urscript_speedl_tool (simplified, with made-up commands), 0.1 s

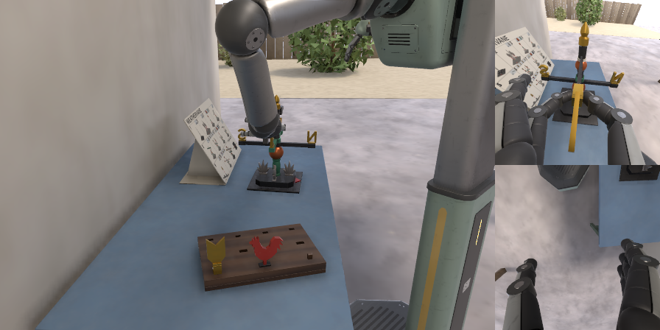R 486 156 1609, 0 100 0, -99 0 15, 126, tips 0 -75 145, 23 74 147, 0 74 147, -23 74 147. L 65 337 1206, 14 31 94, 99 1 -14, 9, tips 0 15 144, 23 -77 145, 0 -12 146, -23 -89 140. Base. Camera 609, -1 36 93, 100 2 0

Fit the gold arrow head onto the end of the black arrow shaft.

right: speedl(in_tool([0.000, 0.000, 0.000, 0.00, 0.00, 0.00]), a=5)
right: rq_move(0)
right: set_thumb([0.000, 0.000, 0.000])
right: set_index([0.000, 0.000, 0.000])
right: set_middle([0.000, 0.000, 0.000])
right: set_ring([0.000, 0.000, 0.000])
left: speedl(in_tool([0.001, 0.001, 0.006, 0.00, 0.00, 0.00]), a=5)
left: rq_move(255)
left: set_thumb([0.000, 0.000, 0.000])
left: set_index([0.000, 0.000, 0.000])
left: set_middle([0.000, 0.000, 0.000])
left: set_ring([0.000, 0.000, 0.000])
set_base([0.000, 0.000, 0.00])
